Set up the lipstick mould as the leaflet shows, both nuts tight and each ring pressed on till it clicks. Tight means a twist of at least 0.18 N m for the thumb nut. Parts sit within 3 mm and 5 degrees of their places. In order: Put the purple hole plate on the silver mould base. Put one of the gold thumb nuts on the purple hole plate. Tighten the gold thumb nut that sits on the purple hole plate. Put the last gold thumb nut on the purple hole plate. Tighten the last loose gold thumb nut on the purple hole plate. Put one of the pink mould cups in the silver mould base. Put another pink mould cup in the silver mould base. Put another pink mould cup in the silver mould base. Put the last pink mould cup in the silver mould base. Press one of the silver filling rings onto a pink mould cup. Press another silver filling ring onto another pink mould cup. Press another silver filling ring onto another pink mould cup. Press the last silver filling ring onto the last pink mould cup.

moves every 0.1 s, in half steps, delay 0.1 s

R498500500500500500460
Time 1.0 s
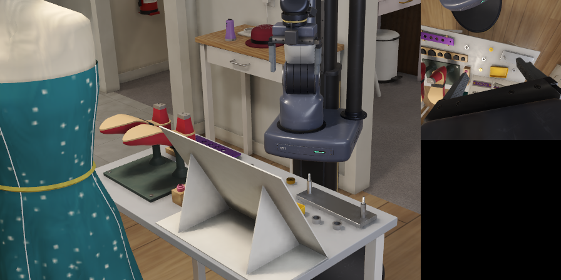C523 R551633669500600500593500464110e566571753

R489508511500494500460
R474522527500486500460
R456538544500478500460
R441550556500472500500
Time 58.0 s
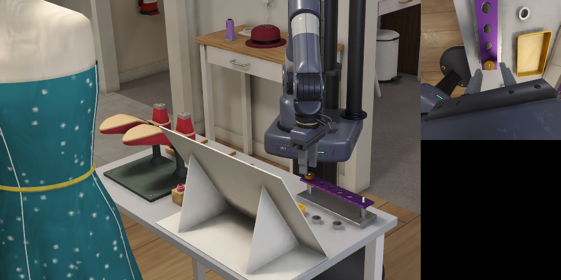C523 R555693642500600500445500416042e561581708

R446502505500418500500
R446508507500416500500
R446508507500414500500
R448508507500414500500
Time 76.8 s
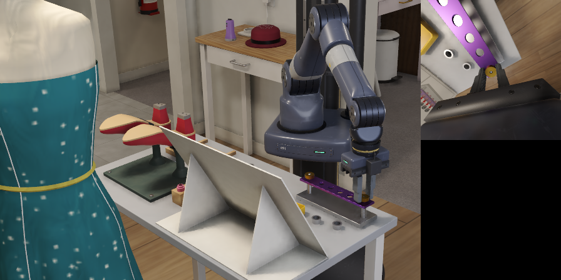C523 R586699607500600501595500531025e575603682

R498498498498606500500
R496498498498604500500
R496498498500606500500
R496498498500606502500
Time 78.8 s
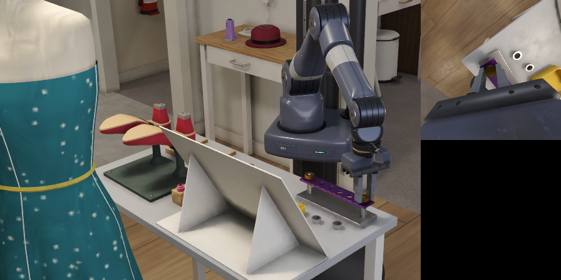C523 R586699606500600500408500461025e575603682

R498498502
R498496502500494500500
R498498502500472500500
R500498502500446500500
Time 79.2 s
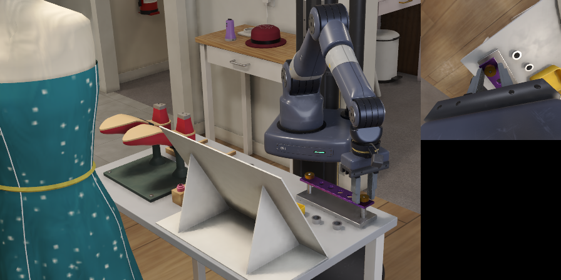C523 R585699606500600500408500460034e575603682

R500498502500420500500
R500498502500402500500
R498498502500398500500
R498498502500394500500
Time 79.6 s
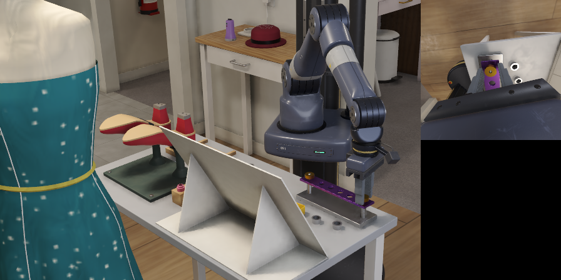C523 R586699606500600500444500417034e575603681

R498498502500394500500
R498498504500394498500
R498498502500392498500
R498496500500394500500
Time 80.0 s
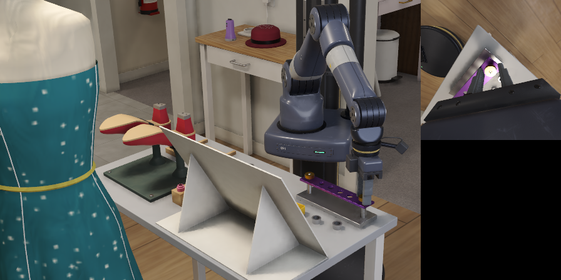C523 R586699606500600500522500402034e575603682

R498498502500394500500
R498498502500392500500
R498498502500394500500
R500498502500394500500
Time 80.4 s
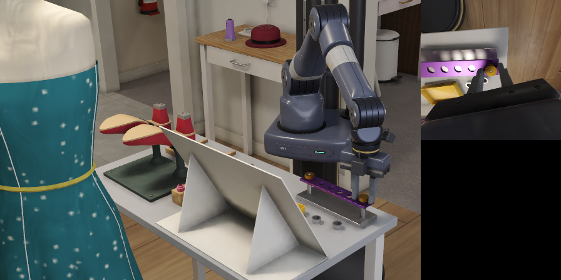C523 R585699606500600500586500449034e575603681

R500498504500394500500
R498498502500394500500
R498498502500394500500
R498498502500394500500
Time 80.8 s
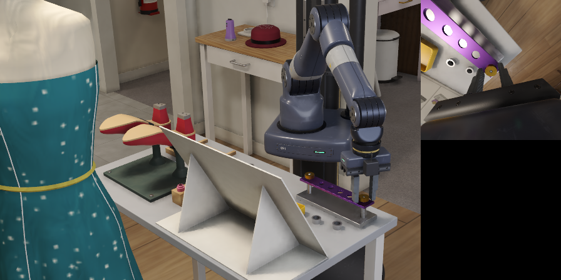C523 R586699606500600500596500527034e575603682

R500498502500392500500
R498498502500394500500
R498498502500394500500
R498500502500392498500
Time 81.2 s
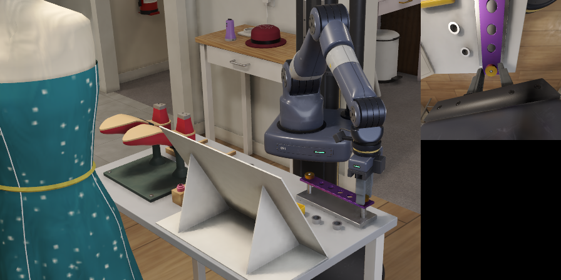C523 R586699606500600500547500588034e575603681

R498500502500392498500
R498498502500394500500
R500496502498394500500
R500498502500394500500
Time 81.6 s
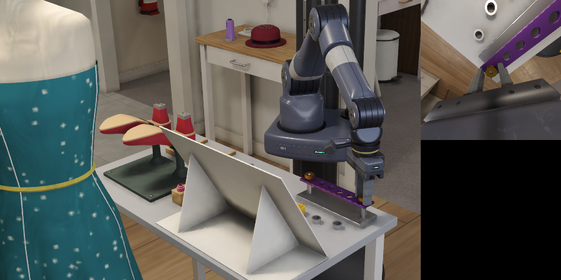C523 R585699606500600500468500595034e575603681

R498498502500394500500
R500498502500398500500
R498498504500412500500
R498498502500432500500
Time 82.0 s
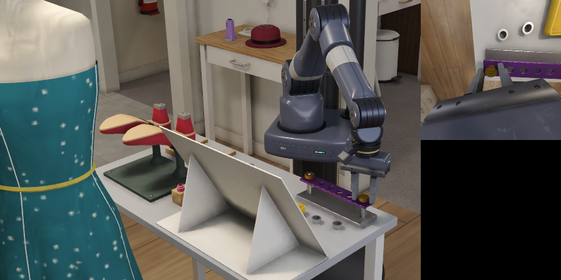C523 R586699606500600500410500543034e575603681

R498498502498464500500
hold
R498498502500498498500
hold
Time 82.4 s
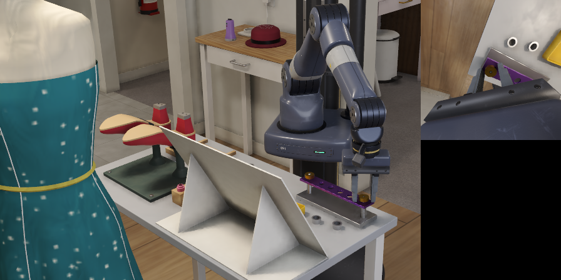C523 R586699606499600500401500512034e575603682

hold
R500498502500502500486
hold
hold
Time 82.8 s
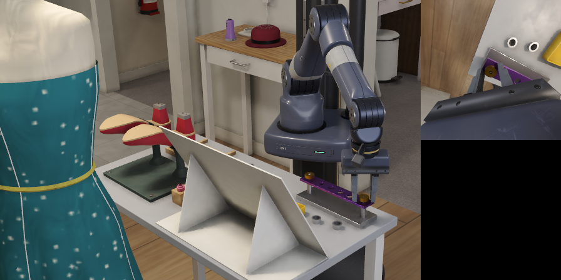C523 R586699606500600500401500512030e575603681

hold
R498498504500504500500
R498498504500526500494
R498498504500554500500
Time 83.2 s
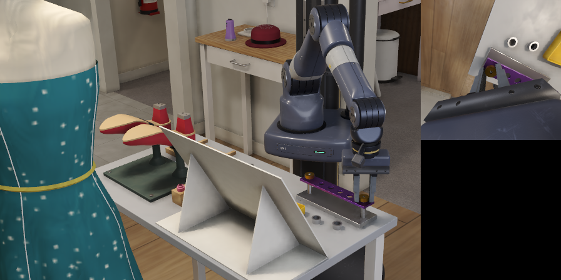C523 R586699606500600500401500514025e575603681

R498498504500580500500
R498498504500598500500
R500498504500604500500
R500498504500608500500
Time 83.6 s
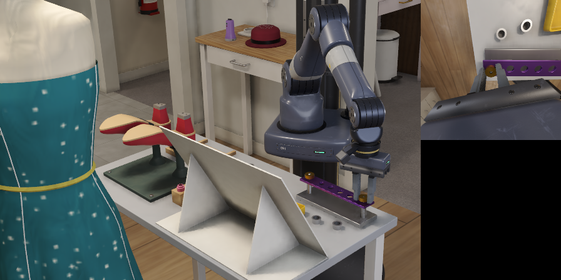C523 R586699606500600500423500564025e575603682

R500498502500606500500
R500498502500608500500
R500498502500606500500
R500498502500606500500
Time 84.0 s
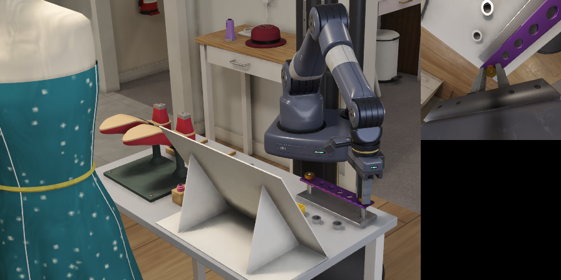C523 R585699606500600500494500600025e575603682

R500498502500606500500
R500498502500608500500
R500498500500608500500
R500498500500604500500
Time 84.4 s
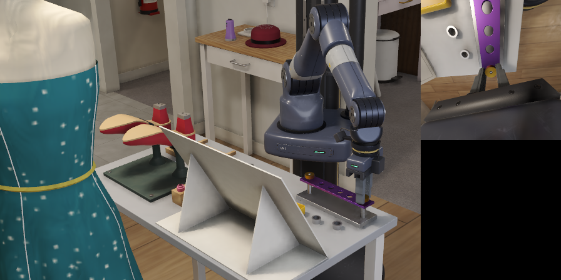C523 R585699606500600500569500572025e575603682

R500498500500604500500
R498498498500608500500
R498498498498604500500
R498498498498606500500
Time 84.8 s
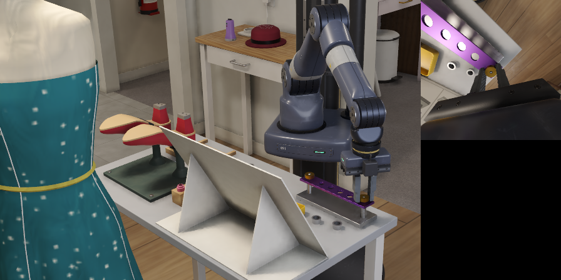C523 R586699607500600501600500500025e575603681

R498498498498606500500
R498498500498608500500
R496498500498606500500
R496498500498608500500
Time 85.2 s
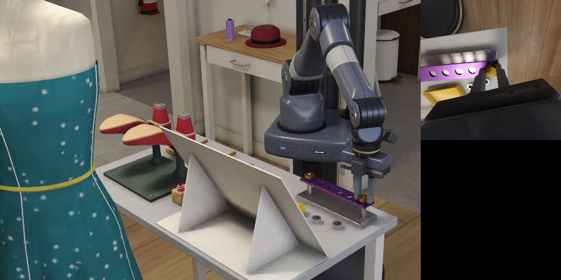C523 R586699607500600501570500428025e575603682

R496498500500604500500
R496498500500606500500
R494498501500608502500
R494498501500606502500
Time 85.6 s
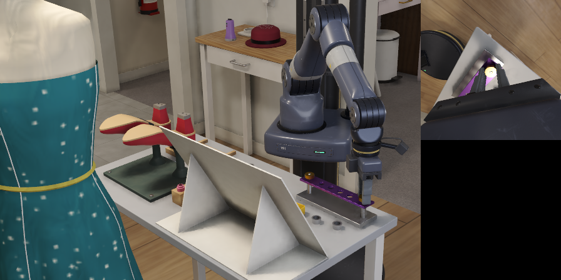C523 R586699606501600500496500400025e575603681

R494498501500604500500
R494498501500602500500
R494498501500590502500
R494498503500568502500
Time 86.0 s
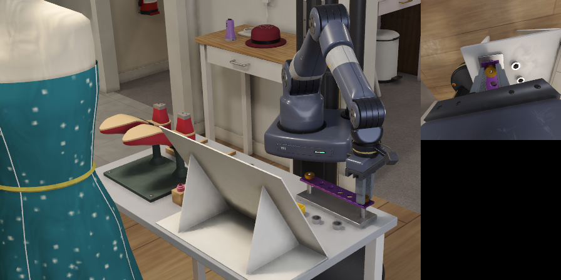C523 R586699606501600500425501434025e575603681

R496498502500538502500
R496498502500512500500
hold
hold
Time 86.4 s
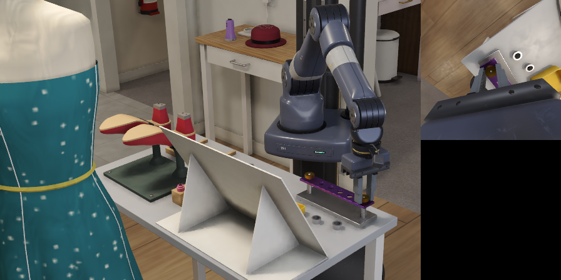C523 R586699606500600500408500461025e575603681

R496498502500500500515
R496498502500500500509
R496498502
hold
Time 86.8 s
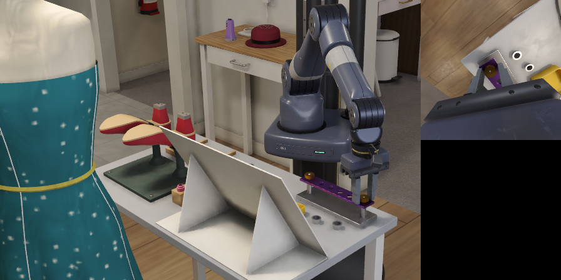C523 R585699606500600500408500461034e575603681

R498498502500494500500
R498498502500472500500
R500498502500446500500
R500498502498420500500
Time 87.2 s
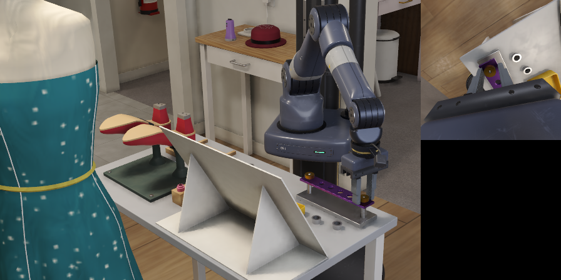C523 R585699606500600500415500448034e575603681

R500498502498402500500
R498498502500394500500
R498498502500396500500
R498498504500394500500
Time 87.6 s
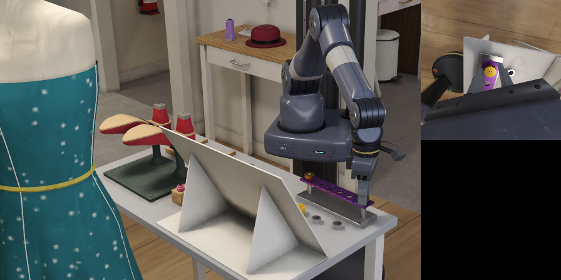C523 R585699606500600500472500404034e575603681

R500498504500394500500
R500498502500394500500
R498498502500392500500
R498498502500392500500
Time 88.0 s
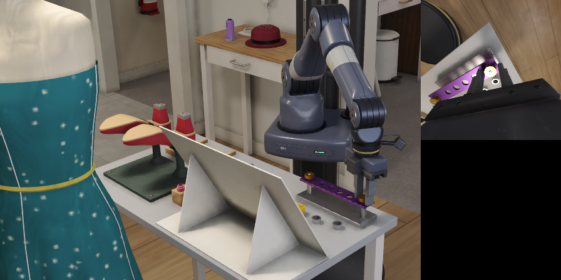C523 R586699606500600500549500413034e575603681

R498498502500392500500
R498498502500394500500
R498498502500392500500
R498498502500394500500
